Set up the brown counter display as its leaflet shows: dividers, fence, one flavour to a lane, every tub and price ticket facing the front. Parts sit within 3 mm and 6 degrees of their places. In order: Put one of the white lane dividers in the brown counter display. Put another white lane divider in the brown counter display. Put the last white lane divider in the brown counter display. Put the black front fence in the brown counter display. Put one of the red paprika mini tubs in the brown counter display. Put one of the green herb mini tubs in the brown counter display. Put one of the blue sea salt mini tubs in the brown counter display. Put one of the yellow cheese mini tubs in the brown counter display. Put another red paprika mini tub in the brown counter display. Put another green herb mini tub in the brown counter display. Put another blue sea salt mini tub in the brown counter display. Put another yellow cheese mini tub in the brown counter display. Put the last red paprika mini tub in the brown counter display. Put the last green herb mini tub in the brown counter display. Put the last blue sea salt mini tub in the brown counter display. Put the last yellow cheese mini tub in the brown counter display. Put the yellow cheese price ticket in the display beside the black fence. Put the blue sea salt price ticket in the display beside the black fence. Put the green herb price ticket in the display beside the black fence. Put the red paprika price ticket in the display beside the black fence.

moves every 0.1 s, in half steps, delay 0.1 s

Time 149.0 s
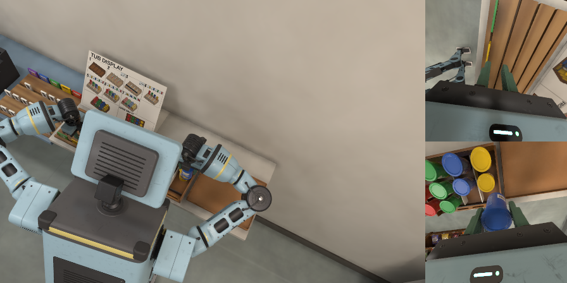C560 R517823389500600500593500464054e584783347 L394852438500600500544499590024e332796394

R393510523
R417518519
R451534512
R479554506
R495580504
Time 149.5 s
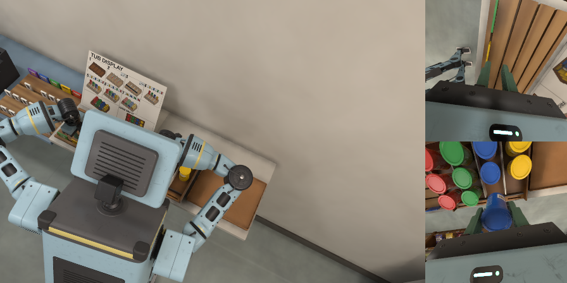C560 R495830394499600500593501463054e567784366 L394852438500600500544499590024e332796394

R501596502e505544502
R501584502e506536500
R500558500e503528501
R500530500e499520503
hold
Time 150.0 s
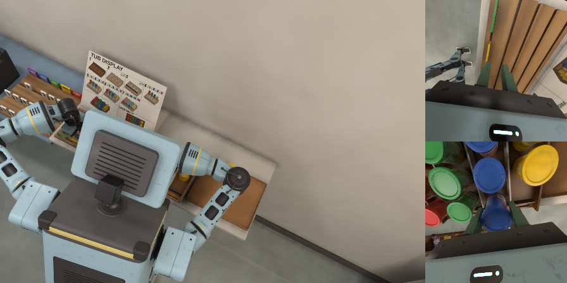C560 R494848394499600500593501463054e567792366 L394852438500600500544500590024e332796394

hold
R500500500
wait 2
R501504502499502498500
R502508506
R502518506
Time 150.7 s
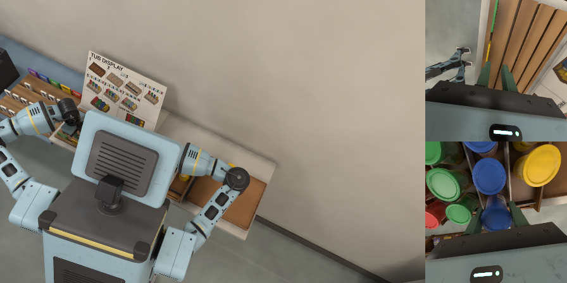C560 R494849394499600500593501462054e567793367 L394852438500600500544499590024e332796393

R501526502
R500526500
R500520500
R501514502
R501510504
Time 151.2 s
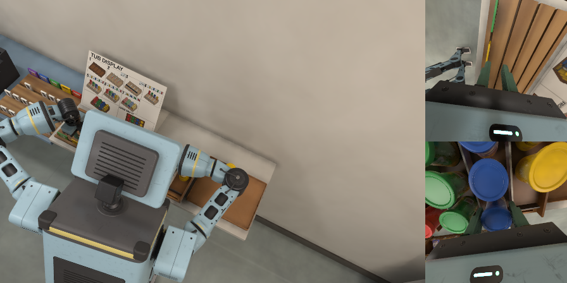C560 R495855395499600500593500462054e567797367 L394852438500600500544499590024e332796394

R501508504
R501508502500500500514
R500504500500500500509
hold
hold
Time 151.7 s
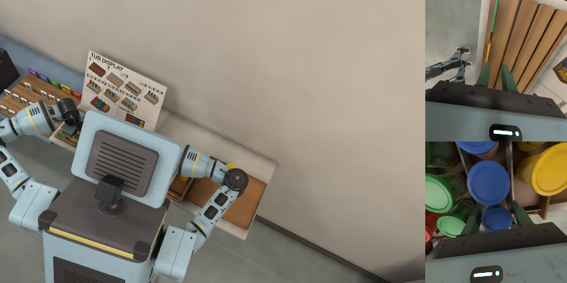C560 R495857395499600500593501462063e567798367 L394852438500600500544499590024e332796394

R500496500
R500478500
R500456500
R499440498
R502436499500502500500
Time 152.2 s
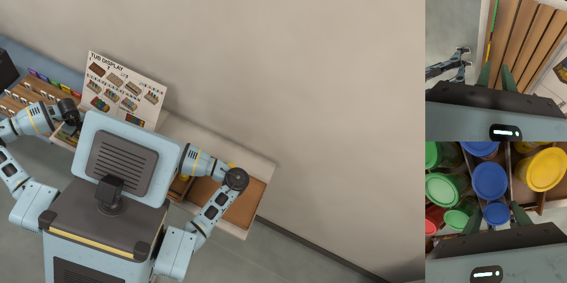C560 R495850395499600500593501462063e567795367 L394852438500600500544499590024e332796394

R509450501500514500500
R518470502500530500500e512474487
R534482504500554500500
R545488506500574500500
R552494506498586501500
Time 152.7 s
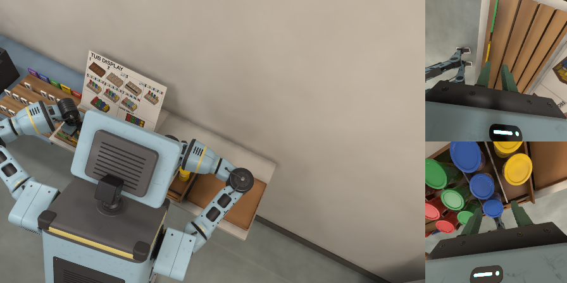C560 R502840396500600500572500430063e571788362 L394852438500600500544499590024e332796393

R552494508498588501500
R554494507500590500500
R554496507500590500500e530490465
R554498507500590500500
R552498508500590500500
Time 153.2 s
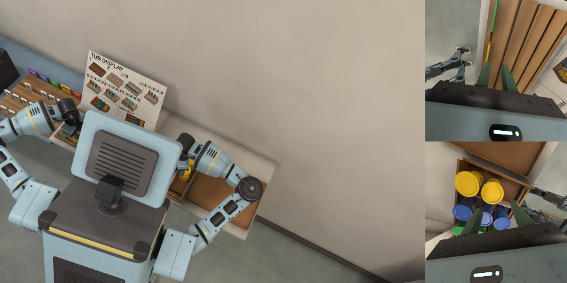C560 R516839398499600499497499400063e579787354 L394852438500600500544499590024e332796393

R552498508500590500500
R554500507500592500500
R554500507500590500500
R554500507500590500500e518494469
R552500508500590500500
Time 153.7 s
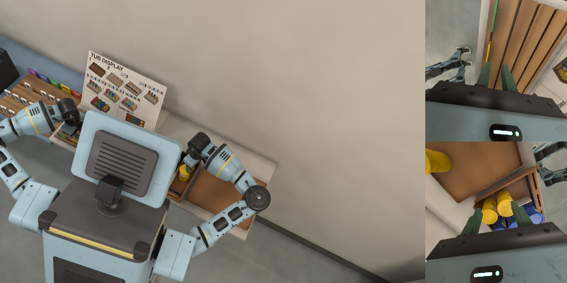C560 R530839401498600499423498436063e585787345 L394852438500600500544499590024e332796393

R552500508500590500500
R554502507500590500500
R554502507500590500500
R554502507499592498500
R554502507499590498500e509494479
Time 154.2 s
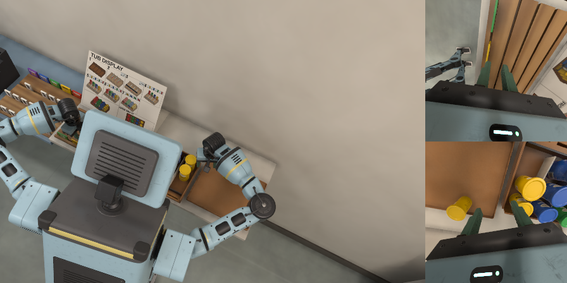C560 R543839403497600500400497506063e589788340 L394852438500600500544499590024e332796393

R555502509499590498500
R552504508500590500500
R554506507500590500500
R554506507499590498500
R552508508499590498500e505500490
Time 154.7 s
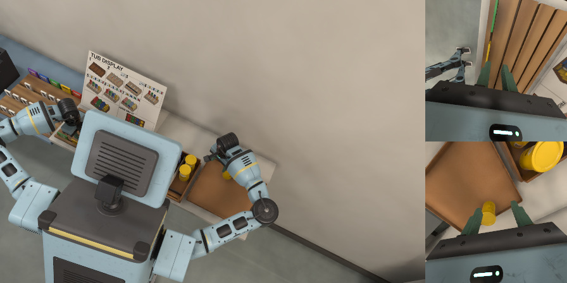C560 R560841405499600501445499584063e591788334 L394852438500600500544499590024e332796393

R552510508499588498500e503500492
R550512507499582498500e502500495
R543514507500574500500
R532520505500556500500
R520520503499534498500
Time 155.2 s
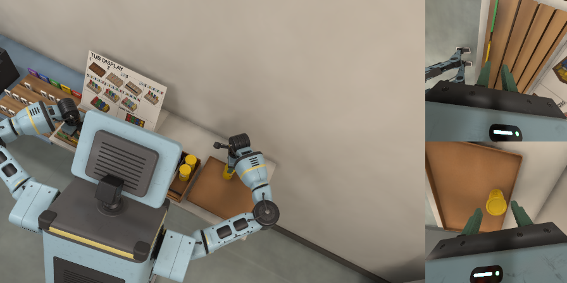C560 R571844407500600500509500600063e592788333 L394852438500600501544499590024e332796393

R511512500499516498500
hold
R500502500
hold
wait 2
R497510497500502500500
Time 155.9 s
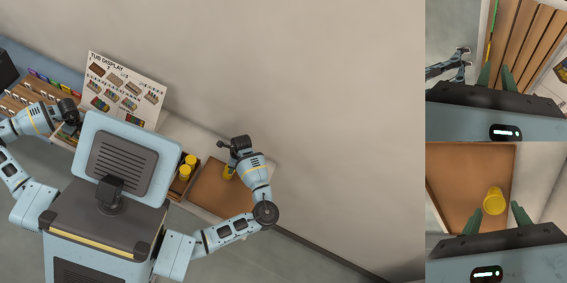C560 R573846407500600500520500598063e592790333 L394852438500600500544499590024e332796394

R494524496
R497542497
R500552500
R503552501
R501538502
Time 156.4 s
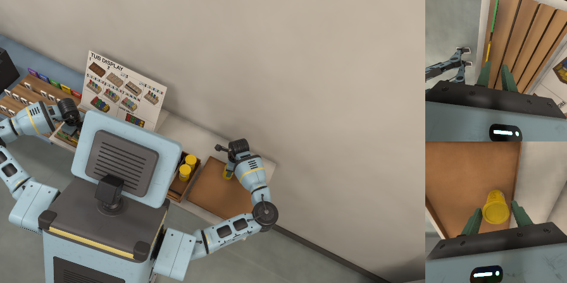C560 R572857407500600499521500598063e592794333 L394852438500600500544499590024e332796394

R500524500
R500512500502500499483
hold
hold
hold
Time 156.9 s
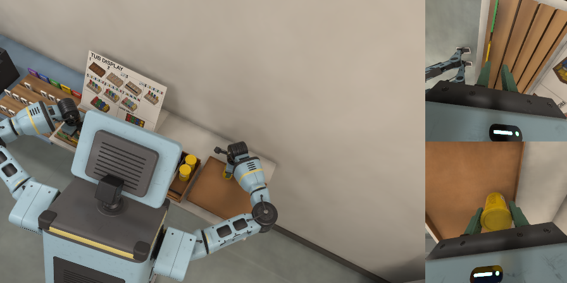C560 R572860407501600500521500598054e592795333 L394852438500600500544499590024e332796394

R500496500
R500476500
R497452499
R497428497499496503500e500468494
R495412498498486501500
R487412494500468500500
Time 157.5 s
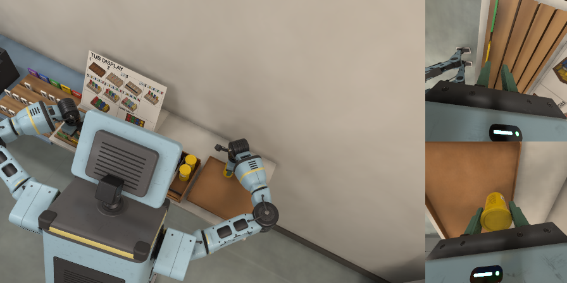C560 R572851407500600500519500598054e592792332 L394852438500600500544499590024e332796393

R477424491500448500500
R470436488500430500500
R463448488500418500500
R463460486500412500500
R463470486500410500500e496486501
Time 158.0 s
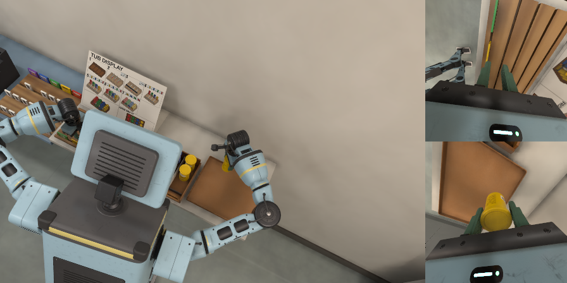C560 R566832404500600501468499595054e592785332 L394852438500600500544500590024e332796393

R461476487500408500500e496486501
R461480487500406500500e496490506
R461486487500406500500e497498508
R459486488500406500500e497498508
R461492487500408500500e497498508
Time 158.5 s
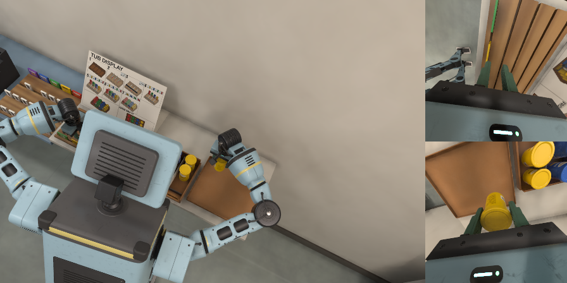C560 R554825400500600501405499530054e591783333 L394851438500600501544499590024e332796393

R461494487500406500500e497498508
R461494487500406500500
R460498485500406500500
R461500487500408500500
R459500488500406500500
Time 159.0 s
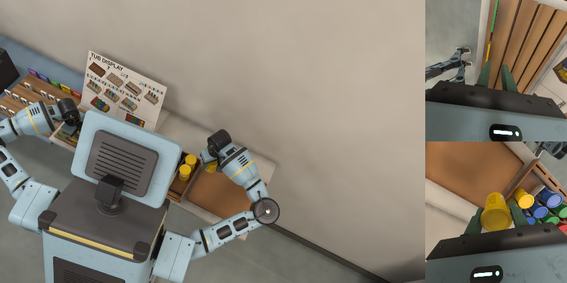C560 R544823397499600501415500447054e590783335 L394852438500600500544499590024e332796393

R461500487499406498500e492498514
R460500485499406498500e493498515
R461500487498406501500e490500519
R461500487498406501500e492502518
R461502487500406500500e490500519
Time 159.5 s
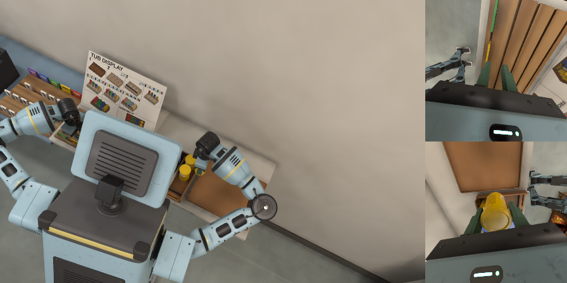C560 R533823393499600500487500401054e588783340 L394852438500600501544499590024e332796394

R461500487500408500500
R461500487500406500500
R461502487500406500500
R461502487499408498500
R461502487499408498500e484500525
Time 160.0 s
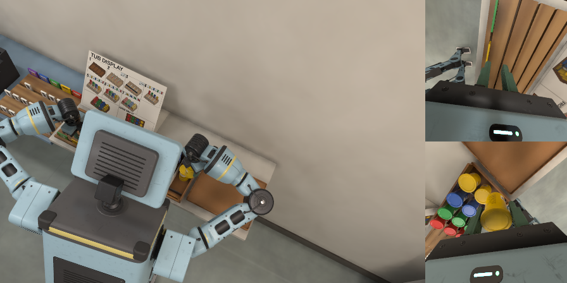C560 R522824389499600500567501426054e584785346 L394852438500600500544499590024e332796394

R461504487500408500500e485502523
R463504488500414500500e485504523
R470506490500428500500
R478508493500448500500
R486528497500470500500
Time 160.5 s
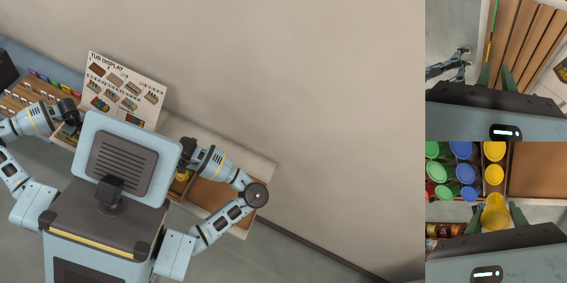C560 R513825386499600501600501493054e581786352 L394852438500600500544499590024e332796394

R496550500500488500500
R500578500
R501594502e507544495
R501582502
R500556500
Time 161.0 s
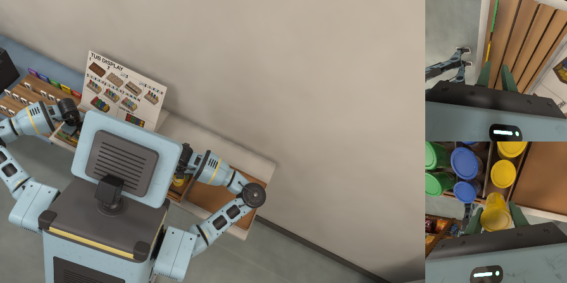C560 R512843386499600500600501502054e582796352 L394852438500600501544499590024e332796393

R500528500
R500510500
hold
hold
hold
R503504501500502496500
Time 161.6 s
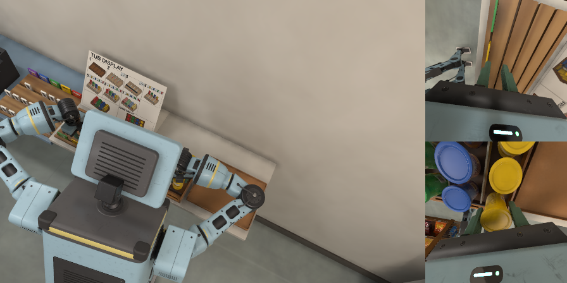C560 R512848386499600501600501502054e582799351 L394852438500600500544499590024e332796393

R503512501
R503522501500502496500
R500528500
R500528500500500500500
R501522502
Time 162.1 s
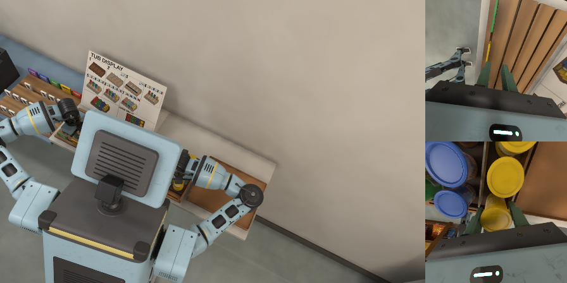C560 R512854386502600501600498500054e581801352 L394852438500600500544499590024e332796393

R501516504
R501510504
R501508502
R501506502500500500514
R500504500500500500509
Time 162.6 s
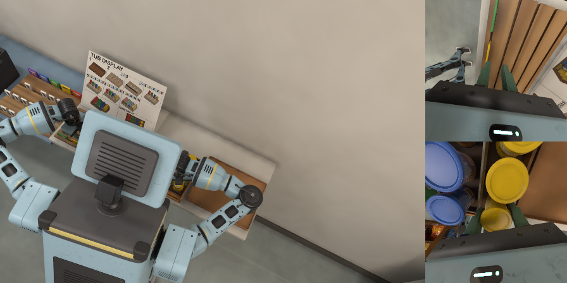C560 R512857386501600501600499500057e581803352 L394852438500600500544499590024e332796393

R500502500
hold
R500496500
R500478500
R500454500 L497500499
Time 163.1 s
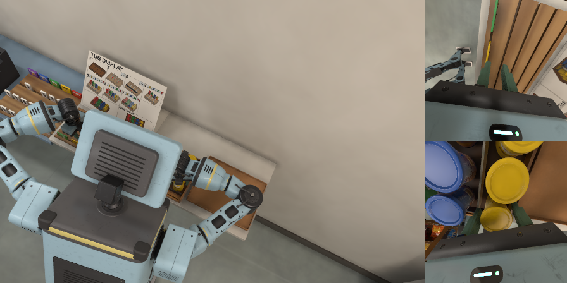C560 R512855386501600501600499500063e581802352 L394852438500600500544499590024e332796393

R501432497 L488504490
R504422494 L480510480
R523430487500502500500e517458477 L480520480
R549446477500506500500 L487524488
R581464465498510501500 L495518493
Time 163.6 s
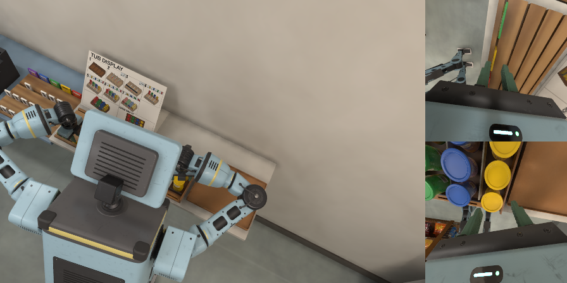C560 R518838384502600501600499498063e585793347 L390855435500600501544499590024e329797389

R603478455498514501500
R616488450499514503500 L500502500
R615496448499514503500 L500500500
R617502447498516501500
R614504450500514500500
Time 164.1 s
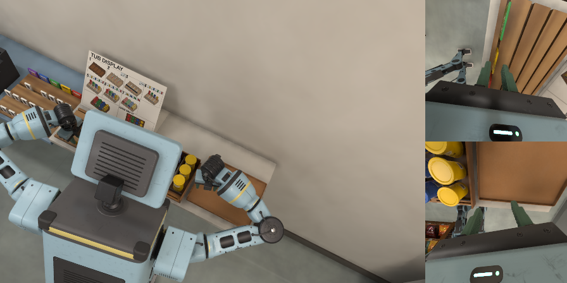C560 R548834371500600500599500485063e597795314 L390856434500600501544499590024e328797389

R608508452500514500500
R598512459500512500500
R574518470498510501500
R544520481
R521514492499502498500
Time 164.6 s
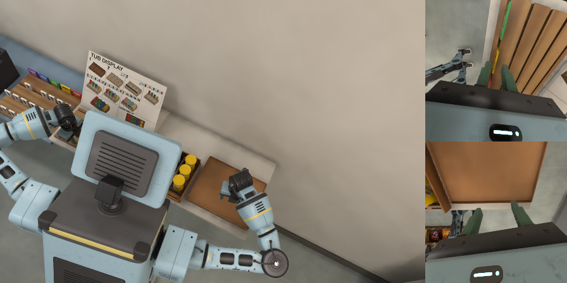C560 R569838362499600500597501476063e598796293 L390856434500600501544499590024e328797389

R506504498
hold
hold
L497510499
L497524497
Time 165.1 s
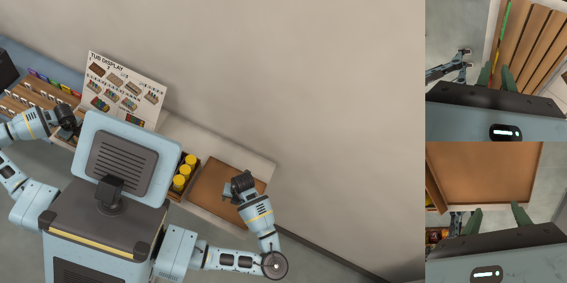C560 R571839362500600500597500476063e597796290 L390857435500600501544499590024e328798389

L497540497
L499548498
L500536500
L501516502500500500476
L500504500
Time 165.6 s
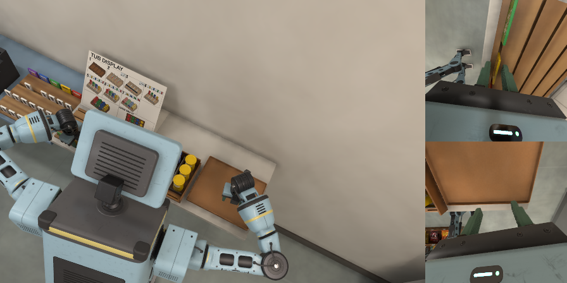C560 R571839362500600500597500476063e597796290 L390866434500600500544500590022e329800389

hold
hold
L500496500
L500478500
L500454500
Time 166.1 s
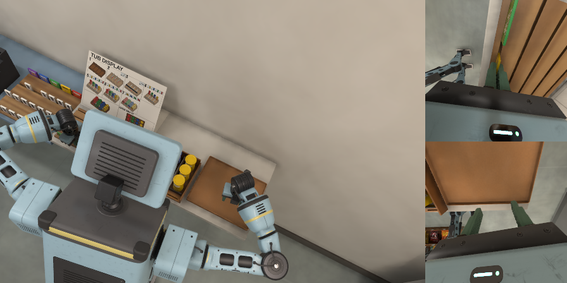C560 R571839362500600500597500476063e597796290 L390864434500600500544500590003e328800389

L502436499
L509430496
L533438485
L561450468503500501500
L587462454504500500500e540482543
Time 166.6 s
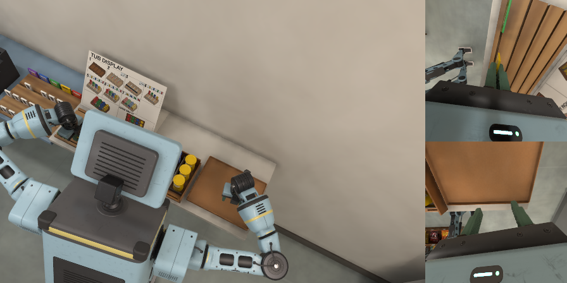C560 R571839362500600500597500476063e597796290 L397848431500600501544499590003e330796392

L604472448504500500500e552478553
L611480443504500499500e566484561
L615488441504500499500e582486565
L612496440504500499500e595488564
L615490441506502498500e604484561
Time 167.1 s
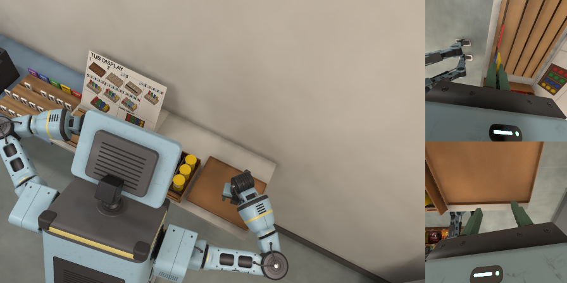C560 R571838362500600500597500476063e597796290 L426843416500600506544495590003e350791408

L612498440504502499500e615488555
L613496442506500498500e627486546
L614500440e634488537
L614502440504500499500e638488525
L614502440506500498500
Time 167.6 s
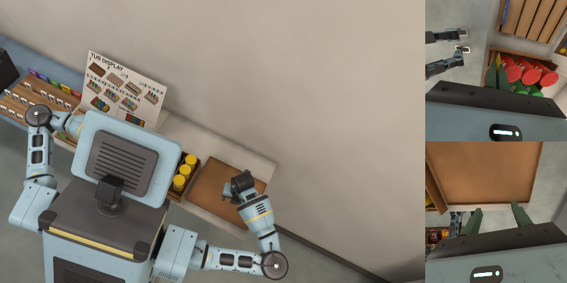C560 R571839362500600500597500476063e597796290 L453842402500600510544491589003e376788419

L614502440506500498500
L612506440506500498500
L612508440
L612512440504500499500
L611516443506502498500
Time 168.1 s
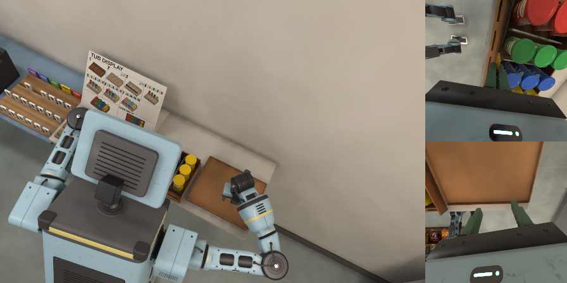C560 R571839362500600500597500476063e597796290 L484844386500599514544487589003e414787418

L602524448506502498500
L587532454504500499500
L559542469504500499500
L531550486
L512550498
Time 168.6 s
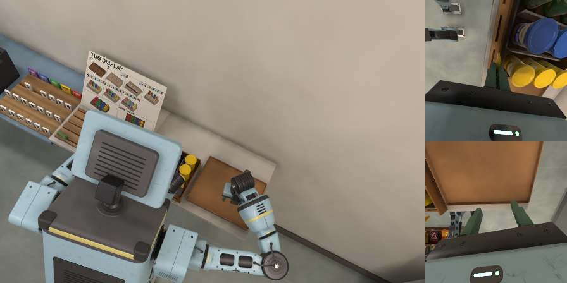C560 R571839362500600500597500476063e597796290 L506852375501598518544483588003e441791406

L503544501
L500528500
L500510500
hold
hold
hold
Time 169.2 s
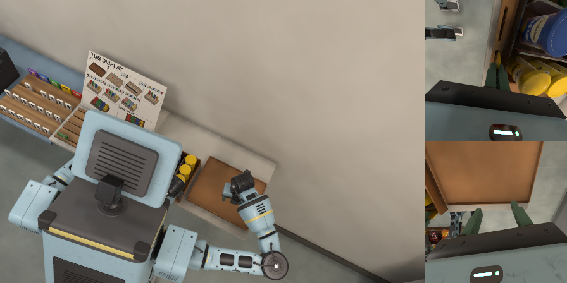C560 R571839362500600500597500476063e597796290 L507860374501598518544483588003e443795405

L499506503
L497512503
L497514503
L498512501
L499508496e502496499
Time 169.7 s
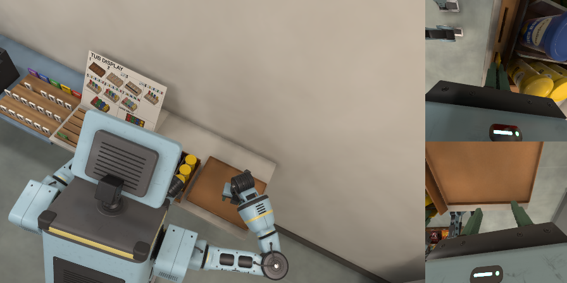C560 R571839362500600500597500476063e597796290 L507863375501598518545483588003e442797405

L499504492500502500500
L503504492496502501500
L507504495494500502500
L504504499487498499500
L503506501481498496500
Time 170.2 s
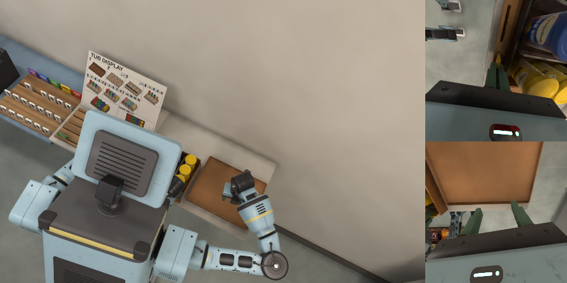C560 R571839362500600500597500476063e597796290 L507863374500599516545486588003e443797405

L501508504478498500500
L502508506480500503500
L501508504486500503500
L501508502494500500500
L501508502
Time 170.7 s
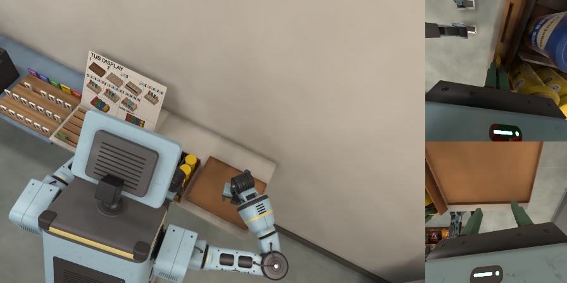C560 R571839362500600500597500476063e597796290 L507865375500600500544500590003e439802408

L501506502500500500500
hold
hold
L501502502500500500515
L501502502500500500507
hold
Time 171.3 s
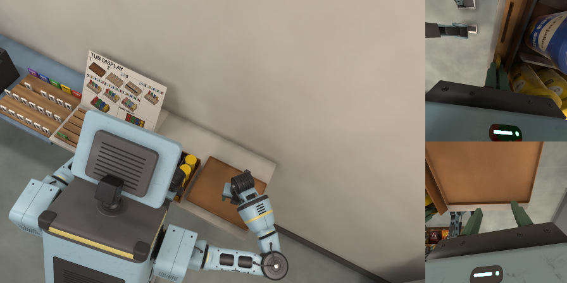C560 R571839362500600500597500476063e597796290 L507866375500600499544501590011e439802408

hold
L498490501
L498470501
L500440500
L500412500
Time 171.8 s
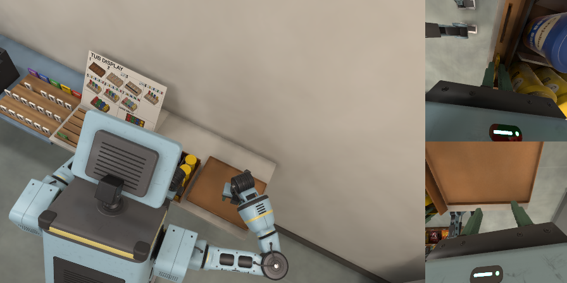C560 R571839362500600500597500476063e597796290 L507862375500600499544501590010e438799408

L500404500
L500416500
L489440506500500500514
L468462517
L439476532
